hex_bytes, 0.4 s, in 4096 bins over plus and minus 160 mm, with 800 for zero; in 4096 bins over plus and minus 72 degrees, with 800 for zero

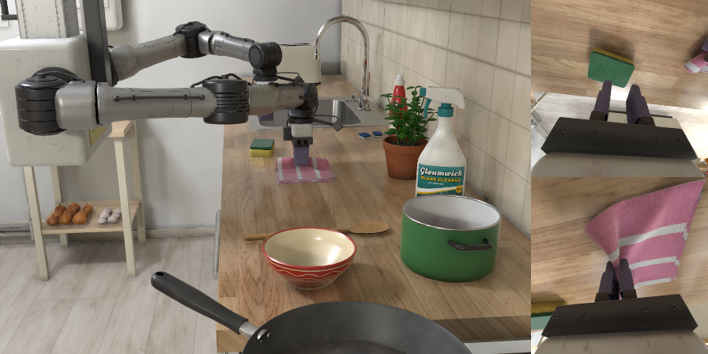R 88 474 1558, 0 100 -9, 6 -9 -99, 6. L -5 384 1721, 0 100 0, 4 0 -100, 26. Base. Camera 1415, -1 32 95, 100 2 0

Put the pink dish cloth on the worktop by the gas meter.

80B73F84E86D7F77FEB327D97728137FF8017F0B86800800800
